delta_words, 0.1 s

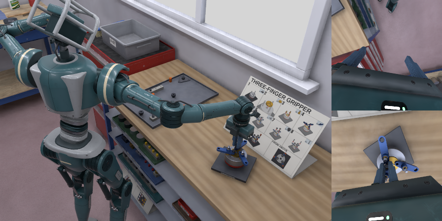R 302 911 970, 0 100 0, 68 0 -73, 11. L -552 736 1522, 0 100 0, -100 0 -7, 110. Base. Camera 1023, -1 60 80, 100 1 0

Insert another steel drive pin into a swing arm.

R left 1 down 4 tipaway 0 close 11 L right 0 B500500500
